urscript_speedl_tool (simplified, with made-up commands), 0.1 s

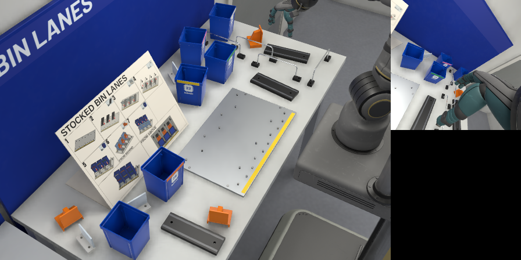R 269 852 1227, 0 100 -1, -59 1 80, 75, tips 13 -4 105, 18 83 106, 3 84 105. Base. Camera 1159, -1 74 68, 100 1 0

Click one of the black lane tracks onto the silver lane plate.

speedl(in_tool([-0.069, 0.047, 0.062, -0.01, 0.00, 0.30]), a=5)
rq_move(13)
set_thumb([0.000, 0.000, 0.000])
set_index([0.000, 0.000, 0.000])
set_middle([0.000, 0.000, 0.000])
set_base([0.000, 0.000, 0.00])
